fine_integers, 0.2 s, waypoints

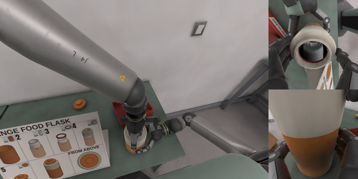R 329 -76 64, -4 100 -9, 100 4 0, 94, tips 0 -59 145, 23 52 147, 0 53 146, -23 53 147. L 326 -75 157, 0 0 -100, -95 32 0, 106, tips 0 63 145, 23 -58 146, 0 -61 146, -23 -55 146. Base. Camera 131 -22 657, 66 -17 -73, -25 -97 0
32872,-7593,6367,-12395,-12953,-11387,9436,0,-5944,14511,2303,5223,14674,0,5262,14610,-2303,5294,14669,32589,-7468,15704,18354,-25463,12,10629,0,6279,14470,2303,-5792,14633,0,-6121,14628,-2303,-5535,14647,0,0,0

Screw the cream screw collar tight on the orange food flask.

32849,-7572,6447,-12391,-12948,-11344,7937,0,-2560,14411,2303,3607,14721,0,3514,14588,-2303,3491,14664,32606,-7439,15711,18352,-25473,14,12139,0,6914,14470,2303,-6792,14633,0,-7021,14628,-2303,-6942,14634,7,-6,-3
